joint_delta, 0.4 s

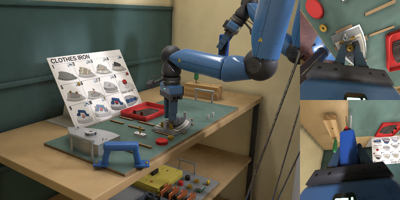R joints 17 -1 135 14 -106 -20, 463 -280 289, 50 8 -86, -17 99 0, 46. L joints -4 1 95 0 -96 -119, 442 192 65, 0 0 -100, 84 -54 0, 27. Torso joints 769. Base. Camera -165 1154 427, 57 -78 -26, -81 -59 1

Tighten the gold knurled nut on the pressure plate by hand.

R500500502500498500490 L500500496501504965500 B500500500
